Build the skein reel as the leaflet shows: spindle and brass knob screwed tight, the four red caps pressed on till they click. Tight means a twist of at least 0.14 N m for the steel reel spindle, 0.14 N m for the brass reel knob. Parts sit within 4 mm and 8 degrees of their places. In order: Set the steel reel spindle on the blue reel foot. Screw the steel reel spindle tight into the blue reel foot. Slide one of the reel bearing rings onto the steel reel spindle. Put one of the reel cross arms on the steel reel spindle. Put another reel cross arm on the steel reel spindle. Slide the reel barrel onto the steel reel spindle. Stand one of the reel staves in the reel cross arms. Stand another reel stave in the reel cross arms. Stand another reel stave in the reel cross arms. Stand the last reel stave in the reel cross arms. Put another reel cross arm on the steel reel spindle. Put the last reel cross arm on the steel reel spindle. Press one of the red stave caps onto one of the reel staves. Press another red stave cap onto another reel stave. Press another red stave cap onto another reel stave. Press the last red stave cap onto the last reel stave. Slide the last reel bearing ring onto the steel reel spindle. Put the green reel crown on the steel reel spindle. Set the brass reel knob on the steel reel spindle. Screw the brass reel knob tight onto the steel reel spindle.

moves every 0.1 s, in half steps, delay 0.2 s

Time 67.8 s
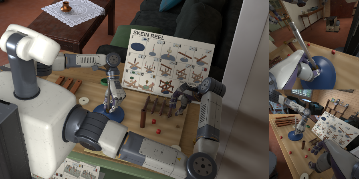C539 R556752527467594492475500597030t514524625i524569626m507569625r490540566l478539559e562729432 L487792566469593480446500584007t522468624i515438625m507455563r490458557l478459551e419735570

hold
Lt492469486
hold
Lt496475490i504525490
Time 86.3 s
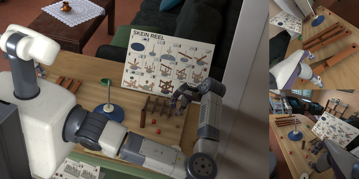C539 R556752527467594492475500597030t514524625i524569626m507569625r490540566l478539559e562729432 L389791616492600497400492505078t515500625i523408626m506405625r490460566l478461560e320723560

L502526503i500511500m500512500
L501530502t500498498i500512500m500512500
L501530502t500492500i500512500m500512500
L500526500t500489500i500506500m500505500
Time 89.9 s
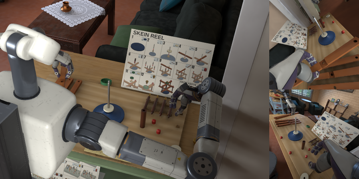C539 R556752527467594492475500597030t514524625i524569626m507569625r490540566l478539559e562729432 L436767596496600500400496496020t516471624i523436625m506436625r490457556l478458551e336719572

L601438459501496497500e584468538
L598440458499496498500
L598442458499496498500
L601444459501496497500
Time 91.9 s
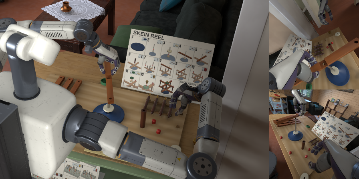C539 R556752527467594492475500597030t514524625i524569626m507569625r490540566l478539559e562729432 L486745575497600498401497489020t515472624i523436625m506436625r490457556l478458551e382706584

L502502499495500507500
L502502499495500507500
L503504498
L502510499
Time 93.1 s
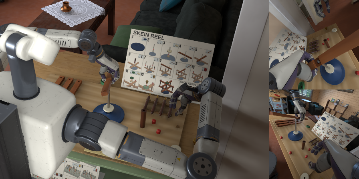C539 R555752527467594492475500597030t514524625i524569626m507569625r490540566l478539559e562729432 L487761574493600494401493490000t515455619i523447622m506448620r490457555l478458551e384714584

L492624493t503486495i499506499m500506499
L507506508498500501500t503484493i499507498m499506498r500499503
L505506509496500505500t503482492i499508497m499507497
L511508507494500501500t503482492m499507497
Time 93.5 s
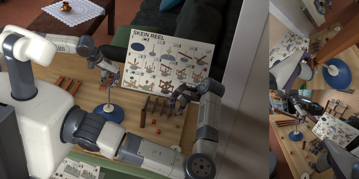C539 R554751526468594492475499597030t514524625i524569626m507569625r490540566l478539559e562729432 L487763576498600500401498489000t516456620i522448623m506450621r490458553l478459550e383716584

Lt503483492i499509497m500508496
R495494496 Lt503483492m500508496
Lm500509496
R494504506497502502500t501498500i500502500m500502500 Lt502483492i497510496
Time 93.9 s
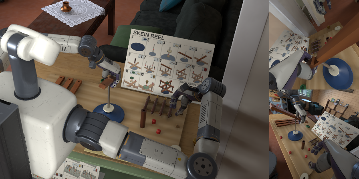C539 R555752527467594492475500597030t514524625i524569626m507569625r490540566l478539559e562729432 L488764577498600498401498489000t516454620i523448623m506451621r490457556l478459551e383717584

R481500511491506505500 Lt502482492
R465496515484510509500
R455494519476514511500 Lt503481491i498511496m499509496
R456496520471518514500 Lt503480490m499509495
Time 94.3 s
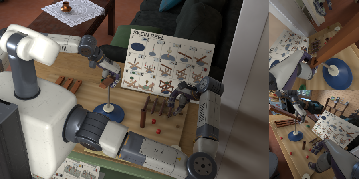C539 R552751528464592488478504598033t515523625i524571626m507571625r490540566l478539559e562731435 L489764577498600498401498489000t515455621i522448624m506451622r490457556l478459551e383717584

R458496519469520515500 Li499512495m500510495
R462498517468522516500 Lm503508495
R465498515468520516500 Li498511495m501509495
R467498514468520516500 Lt501479490
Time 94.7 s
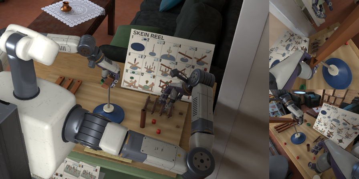C539 R543750532453584475490523597033t515523625i524571626m507571625r490540566l478539559e563735444 L488764577498600498401498489000t517454621i525449624m507453622r490457556l478459551e383717584

R467498514468520516500 Lm498508496
R467500514467520514500 Li496512495
R468500513467520514500 Lm499509495
R470500512469522515500 Lm501510494
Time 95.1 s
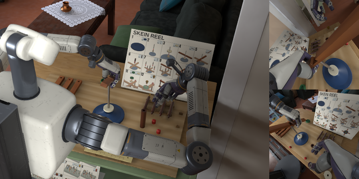C539 R535749534440572465499544590034t515523625i524571626m507571625r490540566l478539559e563737453 L488764577498600498401498489000t515453621i524449624m503453622r490457555l478459551e383717584

R472500511469522515500
R469500511468520516500 Li496513494m498509495
R467498512468520516500 Lt500479489
R467498512468520516500
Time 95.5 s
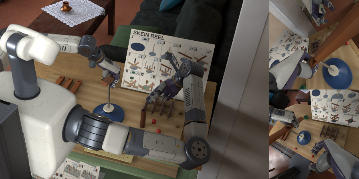C539 R529749536428557460506562578034t515523625i524571626m507571625r490540566l478539559e562739460 L489764577498600498401498489000t517454621i524448625m506454622r490457556l478459551e383717584

R471498510469520515500 Lt502479490m500509495
R471500510469520515500
R470500508468522516500
R470500508468522516500 Li498514494
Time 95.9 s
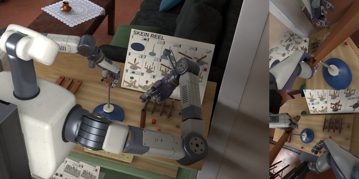C539 R522748538417540461509578561034t515523625i524571626m507571625r490540566l478539559e561740464 L488764577498600498401498489000t515453621i522448625m504454622r490457555l478459551e383717584

R472500507468520516500
R472500507469520515500
R472500507469520515500 Li496512494
R471498505469520515500
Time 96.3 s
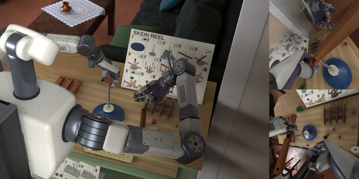C539 R515747540408522467507591541034t515523625i524571626m507571625r490540566l478539559e560742467 L488764577498600498401498489000t515453621i524450624m504454622r490456555l478459551e383717584

R470500503468520516500
R471500502468522516500
R472500504468522516500
R475498505468522516500
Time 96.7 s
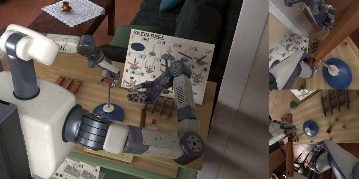C539 R509746541403506478501598520034t515523625i524571626m507571625r490540566l478539559e560744467 L488764577498600498401498489000t515453621i522449625m504454622r490456555l478459551e383717584

R473498506469520515500
R472498504469520515500
R471498505469520515500
R472500504468522516500 Lm501510494
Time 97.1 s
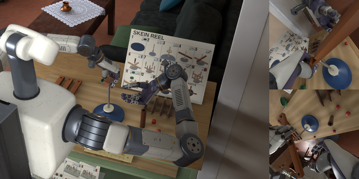C539 R503745543401492492492600499034t515523625i524571626m507571625r490540566l478539559e559745466 L488764577498600498401498489000t515453621i522449625m504454622r490456555l478459551e383717584

R474500503468522516500
R476498502468522516500
R476496502469520515500 Lm500510494
R478496501470520517500
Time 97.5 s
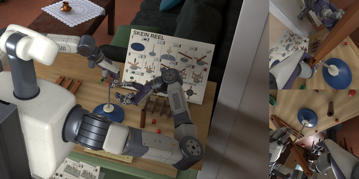C539 R498744544402482510480596479034t515523625i524571626m507571625r490540566l478539559e559747464 L488764577498600498401498489000t515453621i522449625m504454622r490456555l478459551e383717584

R479498500470520517500
R484498500475516512500 Li497515493
R487498501482512508500 Lm499509495
R489496501491508505500
